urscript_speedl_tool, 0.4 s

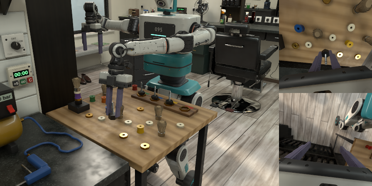R -295 362 1635, 0 100 0, 80 0 -61, 128. L -107 478 971, -9 98 -18, 91 0 -42, 31. Base. Camera 542, 0 37 93, 100 0 0

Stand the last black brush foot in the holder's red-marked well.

speedl(in_tool([0.000, 0.000, 0.000, 0.00, 0.00, 0.00]), a=5) # right
rq_move(0) # right
speedl(in_tool([0.061, 0.071, -0.111, 0.01, 0.01, 0.09]), a=5) # left
rq_move(255) # left
set_base([0.000, 0.000, 0.000])
